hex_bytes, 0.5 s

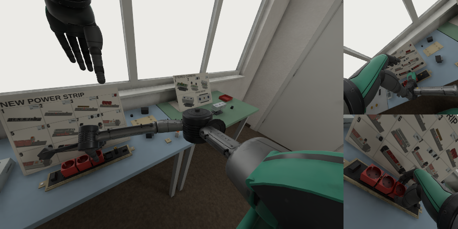R -298 454 323, -2 100 2, -57 -3 82, 37, tips 14 20 124, 24 73 125, 6 73 125, -11 43 56, -22 42 51. L -180 85 299, 0 100 0, 57 0 -82, 96, tips 15 12 123, 21 -106 124, 4 -106 125, -13 -107 122, -28 -104 102. Base. Camera 510, 5 55 83, 100 -9 0

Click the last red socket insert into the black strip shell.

7FF80C79280B8027FF9EC7EC6E783D80D88681E805890824800800800800800800800800800800800800000800800800800800800800800800800800800800800800800800800
